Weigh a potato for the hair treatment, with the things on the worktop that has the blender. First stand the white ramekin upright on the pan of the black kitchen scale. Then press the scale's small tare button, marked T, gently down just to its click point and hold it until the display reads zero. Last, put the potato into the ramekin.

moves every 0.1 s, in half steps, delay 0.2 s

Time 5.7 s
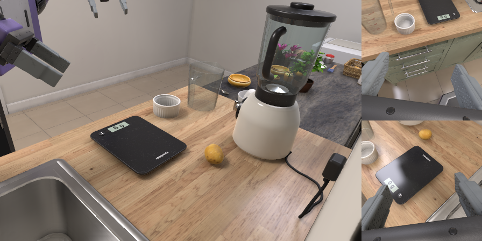C531 R450551375579560512523488403094e345572352 L447540494540565435410513458094e378510599

hold
R508504509501500502500
R520512523501500506500
R540524544501502513500
R559536565501502518500
R574546582502502522500
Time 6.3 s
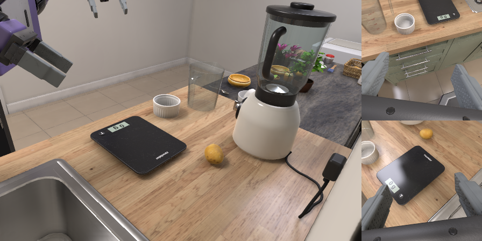C531 R452552377578562512523489403094e346571351 L447540494540565435410514458094e378510599

R583552593503502524496
R587556600502504527500
R588556601502504527494
R588556601502504527500
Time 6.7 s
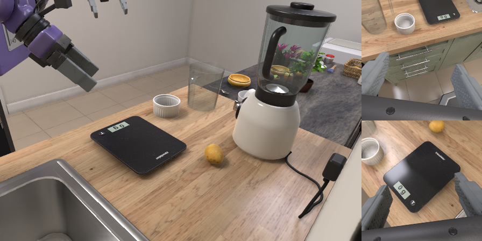C531 R463559389570571512523493403090e357559346 L447540494540565435410514458094e378510599

R588556601504502526500
R588556601505502527500
R588554601505502527496
R589554603505504527500
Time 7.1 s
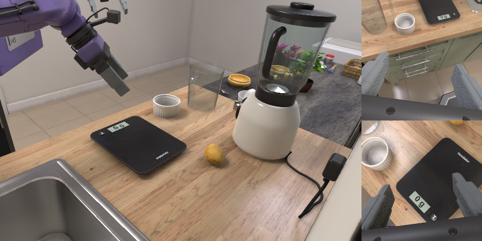C531 R477568405558580511522498403088e378537345 L447540494540565435410514458094e378510599

R590554605504504526500
R587552604504502526500
R583550602504502526496
R572542590503502521500
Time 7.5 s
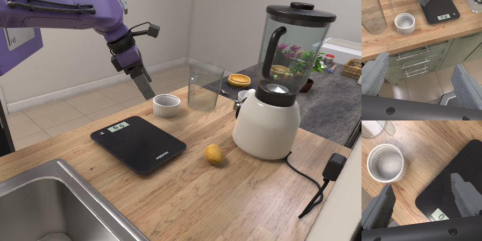C531 R490575418547587512520502402084e400520358 L447540494540565435410514458094e378510599

R556534571505502516500
R537522548503500510500
R520512525
hold
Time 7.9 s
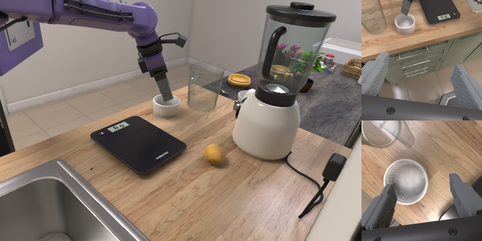C531 R502583432535593512518506402080e416518375 L447540494540565435410513458094e378510599

hold
hold
hold
R502518492
R502538485500500500473
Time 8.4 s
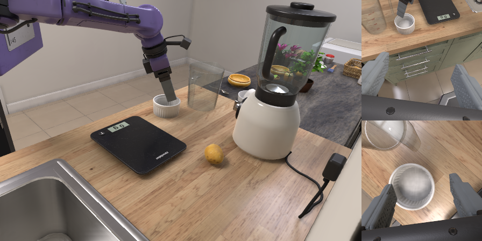C531 R504584435533593513518507402080e419519378 L447540494540565435410513458094e378510599

R503558482
R502568485500500500463
R501568490
R500560496
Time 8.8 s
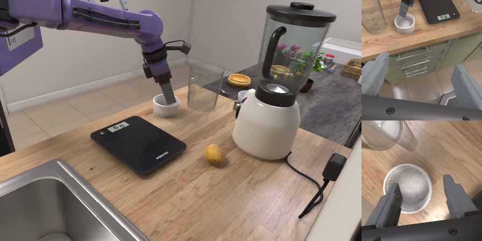C531 R504587434534593513519507402062e420521378 L447540494540565435410513458094e378510599

R499540498
hold
R500508500
R500502500500500500495
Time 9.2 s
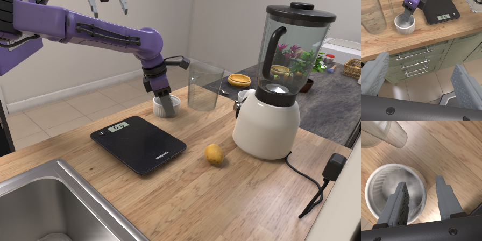C531 R505598433533593513518507402041e421525377 L447540494540565435410513458094e378510599

hold
R500500500500500500464
hold
hold
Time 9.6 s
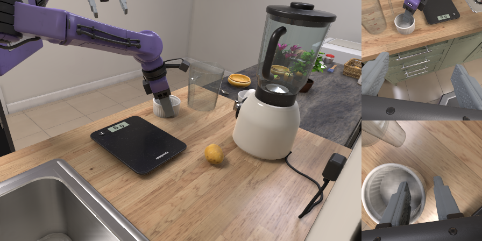C531 R505599432533593513518507402036e421526378 L447540494540565435410513458094e378510599

hold
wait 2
R499480494500502500500
R495460484
R489432465502508499500
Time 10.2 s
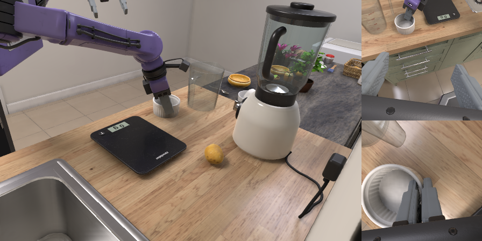C531 R505599432534593513518507402009e421526378 L447540494540565435410513458094e378510599

R481418444502512499500
R471428412502520499500
R464448384500524500500
R458470367501530502500
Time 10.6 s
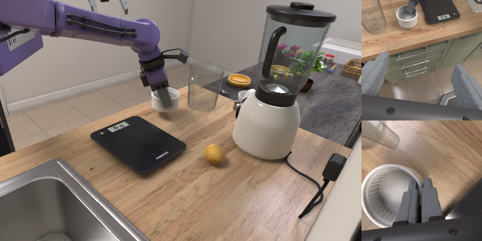C531 R503590427535593512514507401009e418522374 L447540494540565435410513458094e378510599

R455486357501532502500
R454494355501534502500
R453500358500532500500
R458514369500530500500
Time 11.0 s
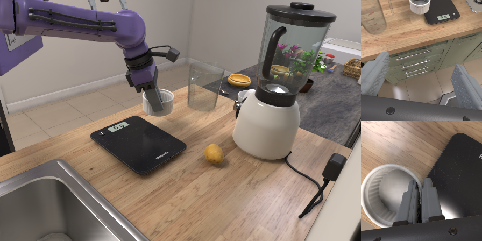C531 R497585406536593506499507400009e406521363 L447540494540565435410513458094e378510599

R463528387500524500500
R472538414499518503500
R480538440499512503500
R489528465
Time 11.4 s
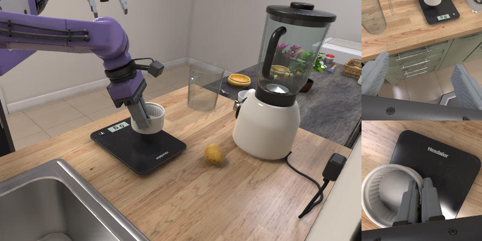C531 R491586388537593501485507401009e395526353 L447540494540565435410513458094e378510599

R493514483
R496504493
hold
hold
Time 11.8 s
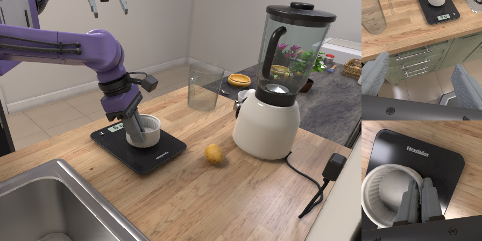C531 R488592380535593499480507402008e391529351 L447540494540565435410513458094e378510599

R500498500502500499500
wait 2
R498504501
R498512501
R498518501
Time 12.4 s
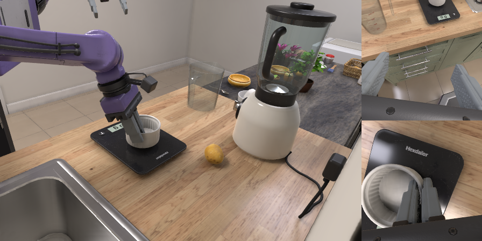C531 R488592380536593500480507402008e391529351 L447540494540565435410513458094e378510599

R500518500
R500512500
R500506500500500500528
hold
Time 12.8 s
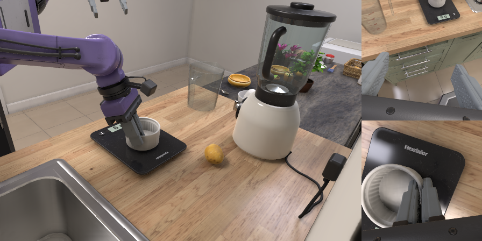C531 R488594380536593500480507402008e391530351 L447540494540565435410513458094e378510599

R498500501
hold
hold
hold
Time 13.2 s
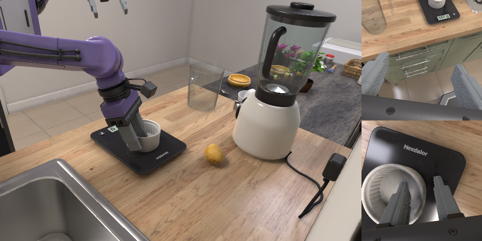C531 R488595380536593500480507402036e391530351 L447540494540565435410513458094e378510599

R500480500
R497460502
R487438510
R468434521497500499494
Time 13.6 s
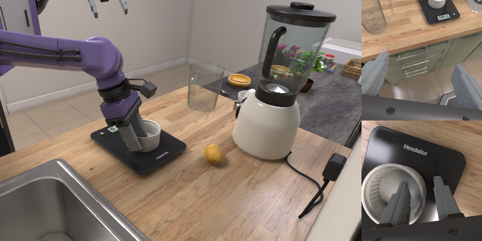C531 R488595380536593500480507402036e391530351 L447540494540565435410513458094e378510599

R437456539495500503500
R410486556493500504486
R392512569491500505500
R387530572491500505490
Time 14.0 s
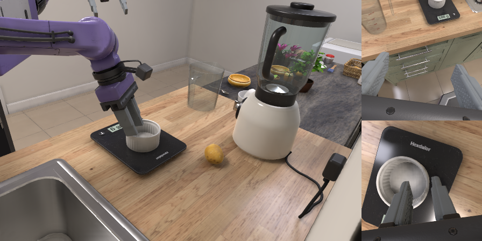C531 R486586382536593499480507402030e388529350 L447540494540565435410513458094e378510599

R409548558491498505500
R437564539495500503495
R466566520
R485558509499500503500
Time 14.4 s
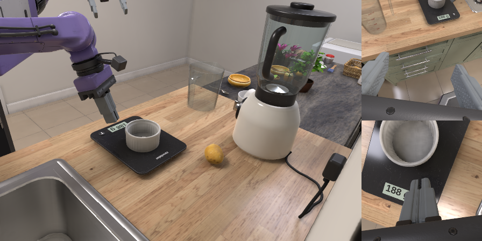C531 R470587392534594495480502402003e382534347 L447540494540565435410513458094e378510599

R493536504
R497520502
hold
hold
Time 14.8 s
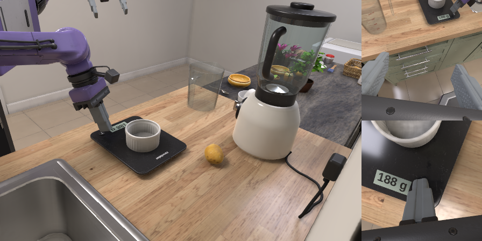C531 R464598396533594493480500402000e382535347 L447540494540565435410513458094e378510599

R500500500
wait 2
R500504500
R500508500
hold
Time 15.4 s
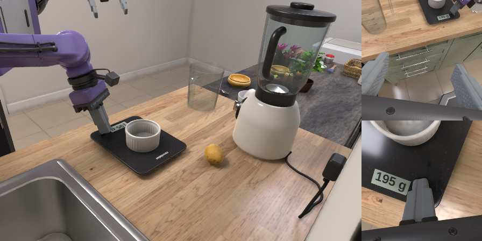C531 R464599396533594493480500402000e382535347 L447540494540565435410513458094e378510599

R500506500
R500504500
hold
hold
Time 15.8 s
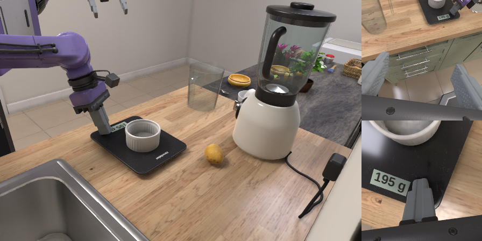C531 R464599396533594493480500402000e382535347 L447540494540565435410513458094e378510599

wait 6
R500498500
R500496500
hold
R500496500
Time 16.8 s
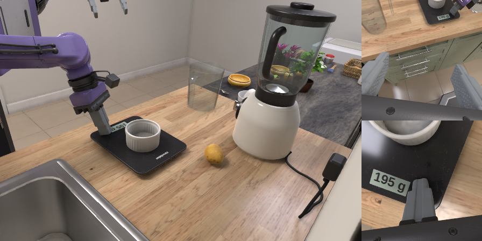C531 R464600396533594493480500402000e382535347 L447540494540565435410513458094e378510599

hold
hold
hold
hold
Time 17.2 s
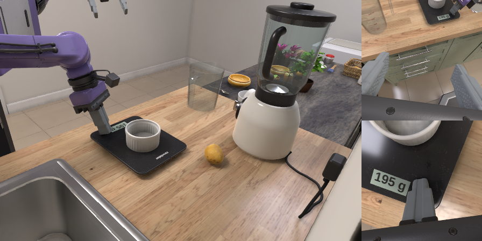C531 R464599396532594493480500402000e382535347 L447540494540565435410513458094e378510599

hold
hold
hold
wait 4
R498482501
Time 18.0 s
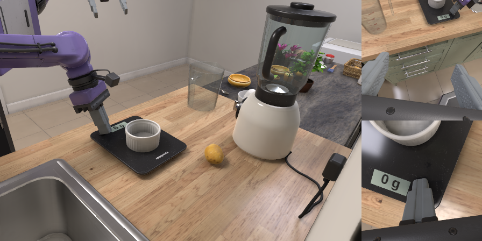C531 R464599396533594493480500402000e382535347 L447540494540565435410513458094e378510599

R500460500
R511434496501504497500
R525418487502510496500
R552422474506522494500
R575436462508532493500
